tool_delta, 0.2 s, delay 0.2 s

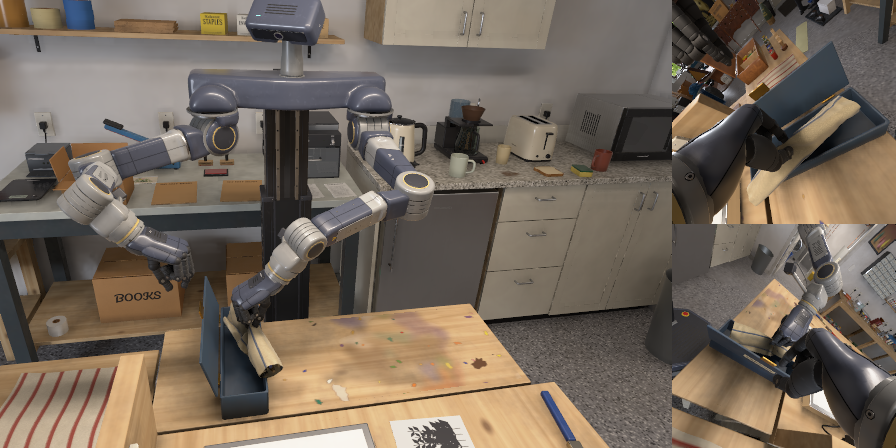R -296 540 804, 9 100 2, 97 -9 21, 5, tips 15 32 125, 16 61 125, 6 44 74, -10 40 66, -22 39 60. L -154 657 835, 0 100 0, 97 0 24, 0, tips 15 -39 123, 17 -54 124, 6 -45 62, -10 -43 56, -22 -42 51. Base. Camera 777, 2 44 90, 100 -5 0

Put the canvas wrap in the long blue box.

R500500500500500500501t500500500i500500500m499500500r500500500l501499500 L501489500500500500500t501494498i500505499m500501501r500500500l500500501 B500500500
